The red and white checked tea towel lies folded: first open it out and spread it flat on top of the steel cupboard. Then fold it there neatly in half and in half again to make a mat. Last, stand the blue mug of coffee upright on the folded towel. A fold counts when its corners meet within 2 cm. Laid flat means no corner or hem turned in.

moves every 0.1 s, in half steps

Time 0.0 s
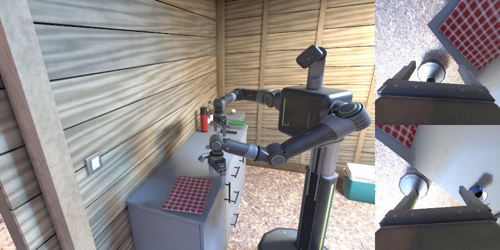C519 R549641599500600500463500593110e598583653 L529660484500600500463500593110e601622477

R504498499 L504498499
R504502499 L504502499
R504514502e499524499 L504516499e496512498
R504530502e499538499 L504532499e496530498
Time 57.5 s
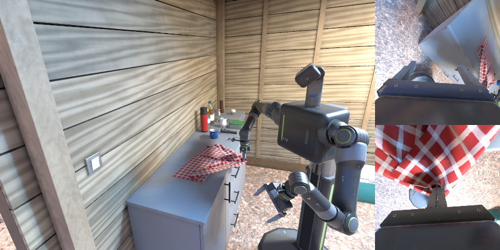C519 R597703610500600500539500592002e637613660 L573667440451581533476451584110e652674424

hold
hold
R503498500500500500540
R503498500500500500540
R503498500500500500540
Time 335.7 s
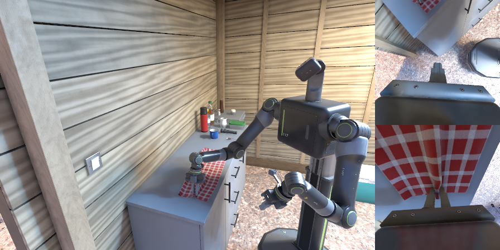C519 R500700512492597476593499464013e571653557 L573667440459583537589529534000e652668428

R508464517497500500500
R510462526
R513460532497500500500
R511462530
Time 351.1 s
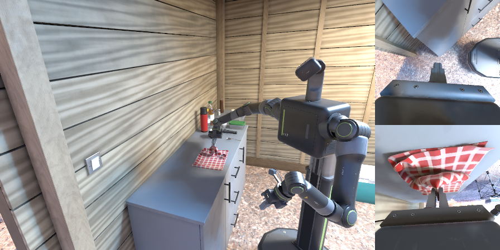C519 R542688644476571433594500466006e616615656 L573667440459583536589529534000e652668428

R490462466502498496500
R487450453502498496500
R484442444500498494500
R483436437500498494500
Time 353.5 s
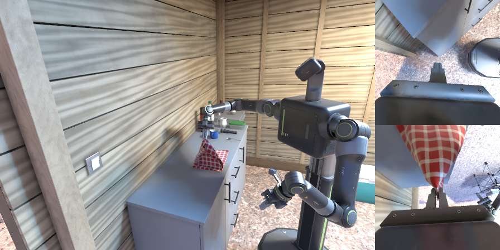C519 R521646584483574435595494468006e597603652 L573667440459583536589529534000e652668428

R520540544506500500500
R520540544507502502500
R519540545506502500500
R520542546506500500500
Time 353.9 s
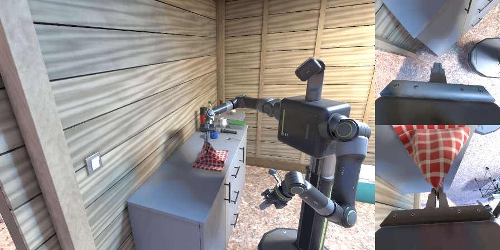C519 R525655594482577439594496467006e602599655 L573667440459583537589529534000e652668428

R520542544507500502500
R519542545
R520542544506502500500
R519540539507502502500
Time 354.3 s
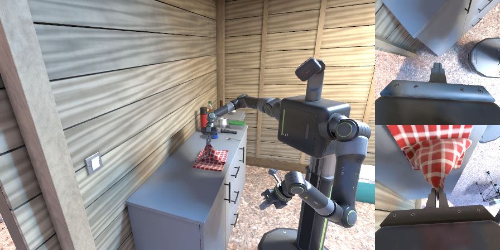C519 R529665604481579442594498466006e606599656 L573667440459583537589529534000e652668428

R517534536
R514528530503500500500
R512520522503500500500
R508510512503500500500
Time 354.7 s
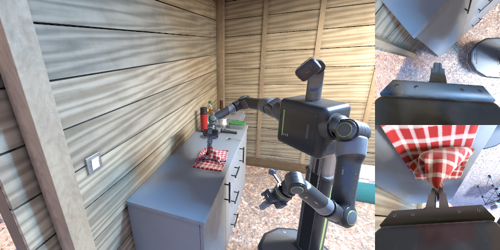C519 R531672611480580444594499466006e609601657 L573667440459583537589529534000e652668428

hold
hold
hold
hold
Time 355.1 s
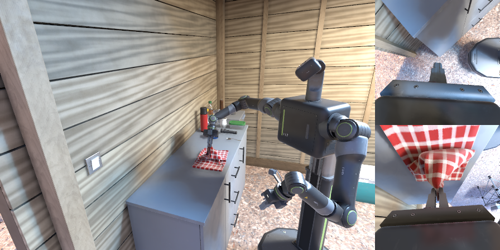C519 R531673611480581445594500466006e609601657 L573667440459583537589529534000e652668428

R504496499
R506496497
hold
hold
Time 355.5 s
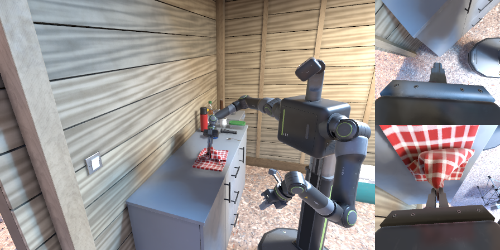C519 R531673611480581444594500466006e609601657 L573667440459583536589529534000e652668428

hold
hold
hold
hold
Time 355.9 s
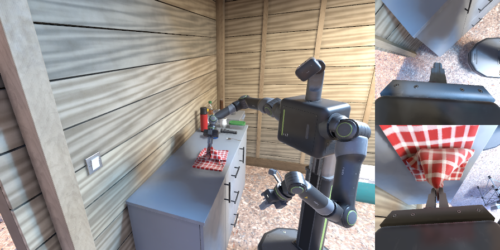C519 R531673611480581445594500466006e609601657 L573667440459583536589529534000e652668428

hold
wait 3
R500498518499500501500
R498500537497500503500
R502506544496500501500
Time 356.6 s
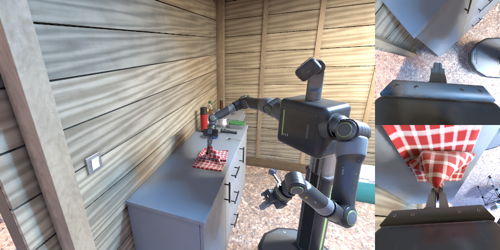C519 R531673615480580444594500466006e609601657 L573667440459583537589529534000e652668428

R505512544494500503500
R506518543494500503500
R511522539496500501500
R511522530497500503500
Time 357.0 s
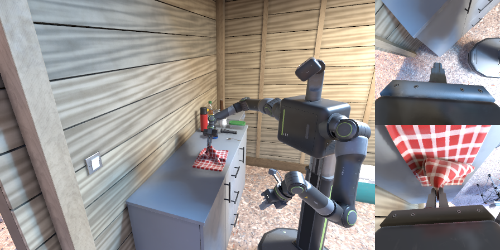C519 R532677625479577440594500466006e611606657 L573667440459583537589529534000e652668428

R510518523
R506508513
R504500504500500500500
hold
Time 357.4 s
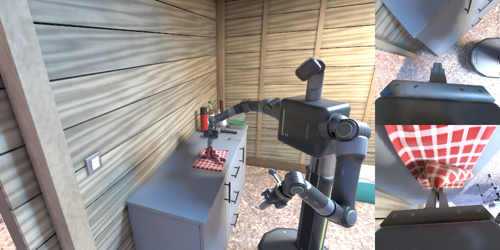C519 R532680629478577439594500466006e612608657 L573667440459583537589529534000e652668427

hold
hold
hold
R498484489
R493470477
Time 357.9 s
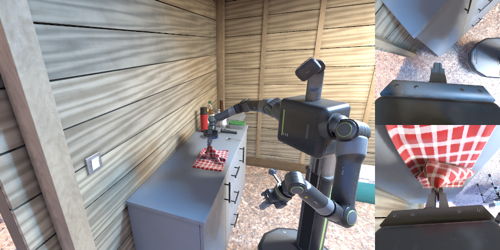C519 R532679628478577439594500466006e611608657 L573667440459584536589529534000e652668428

R489460470499500499500
R486456464
R486454461499498499500
R488454460499498496500
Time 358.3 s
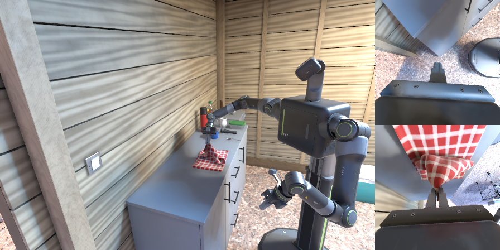C519 R528669619480576439594498467006e608601657 L573667440459583536589529534000e652668428

R489456458
R489458458499500499500
R491462460
R492466464499498499500
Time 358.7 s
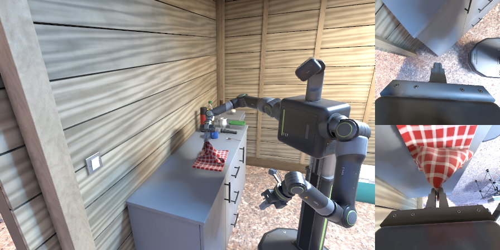C519 R525661610482577438594496467006e605597656 L573667440459583536589529534000e652668428

R494472470
R497478476
R501486489
hold
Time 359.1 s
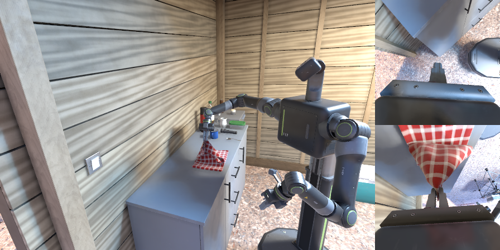C519 R523657606483576438595495468006e603597656 L573667440459583536589529534000e652668428

R504496499
hold
hold
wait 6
R507496510
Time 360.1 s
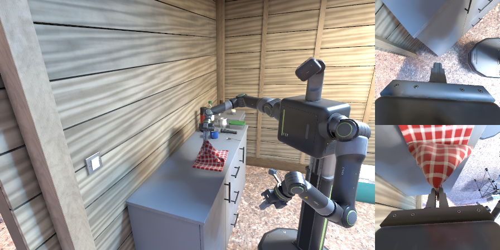C519 R524657607483576438595495468006e603597656 L573667440459583536589529534000e652668428

R507494523500500497500
R507492529502500496500
R507492532502498496500
R508492533500498494500
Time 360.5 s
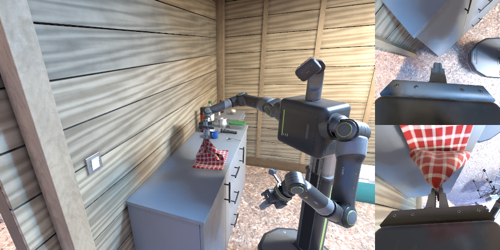C519 R524656613486577438595493469006e603594656 L573667440459583536589529534000e652668428

R508492530500498494500
R507492526
R505492520501500499500
R507494510
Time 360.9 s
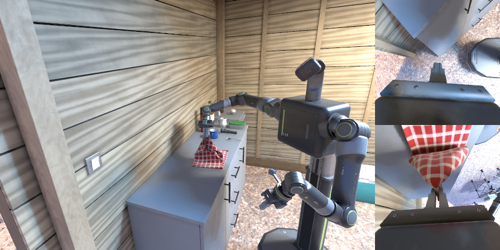C519 R525655619488578438595490469006e603593656 L573667440459583537589529534000e652668428

hold
R504498499
hold
hold
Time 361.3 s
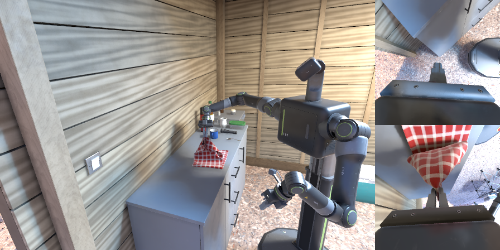C519 R525655619488578438595490469006e603593656 L573667440459583536589529534000e652668428

hold
hold
hold
hold
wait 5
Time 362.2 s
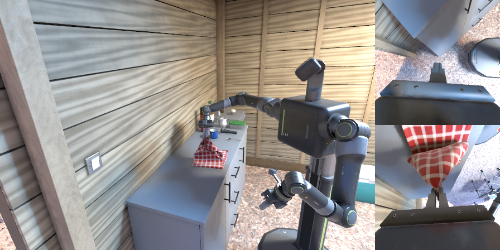C519 R525655619488578438595490469006e603593656 L573667440459583536589529534000e652668428

R502484479
R498472456
R495464440499500501500
R492460429
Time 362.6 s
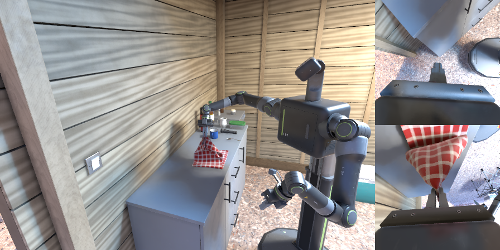C519 R523651611488578438595490469006e601591655 L573667440459583536589529534000e652668428

R491460424497500500500
R490462423
R488466424499500501500
R488470427497500503500
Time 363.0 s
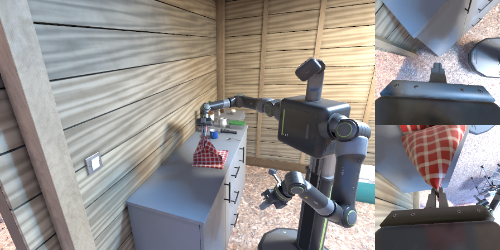C519 R520643594488577437595490469006e596598653 L573667440459584536589529534000e652668428

R491476436
R493482447
R495486459
R497490470499500501500
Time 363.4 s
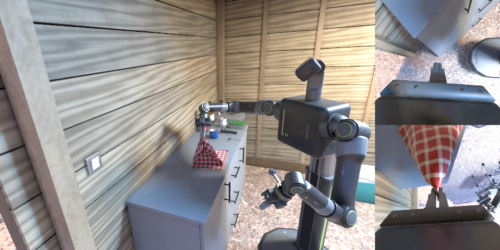C519 R517639582487576437595491469006e590608648 L573667440459583536589529534000e652668428

R503502492
R508514512
R513522526
R514526530500500503500
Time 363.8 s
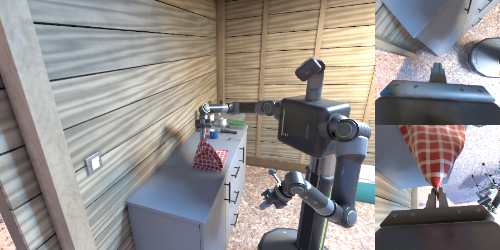C519 R518642583487576436595491469006e592608649 L573667440459583536589529534000e652668428

R515528535
R517528533501502501500
R515526535501502501500
R517524536501500501500
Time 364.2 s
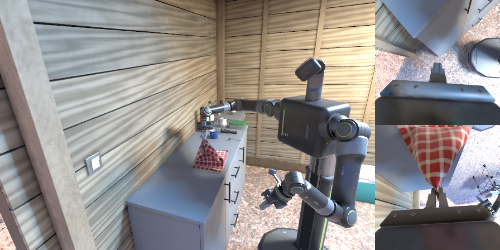C519 R521649591485576436595492469006e597603653 L573667440459583537589529534000e652668428

R518524538503500503500
R517524536
R517522533501502501500
R516520529
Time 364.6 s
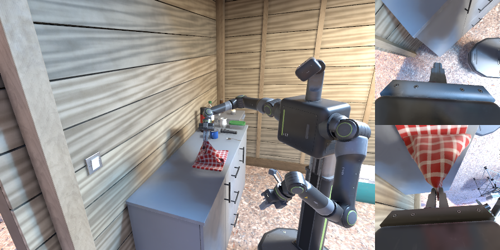C519 R523655599483576437595494468006e602598655 L573667440459583537589529534000e652668428

R514516525501500501500
R510512520
hold
hold
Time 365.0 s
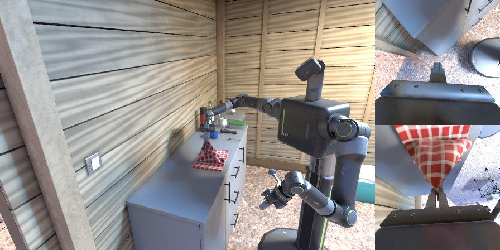C519 R525658603483576438595495468006e603597656 L573667440459583537589529534000e652668428

hold
hold
hold
hold
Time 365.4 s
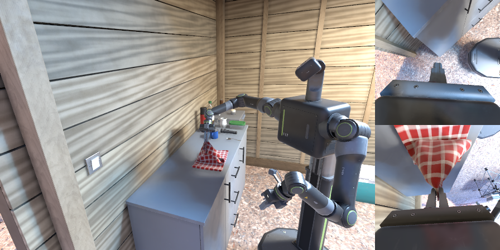C519 R525658603483576438595495468006e603597656 L573667440459583536589529534000e652668428

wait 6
R506498500
R504498502
R502496509
R503494516
R503494519
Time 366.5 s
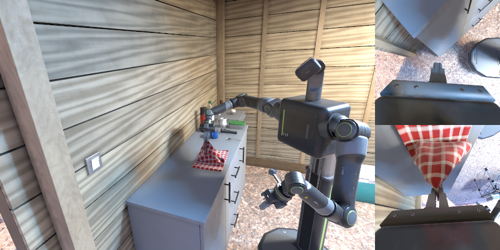C519 R525658605483576438595495468006e603596656 L573667440459583537589529534000e652668428

R502494520499500499500
R502494520
R503494516
R502496509
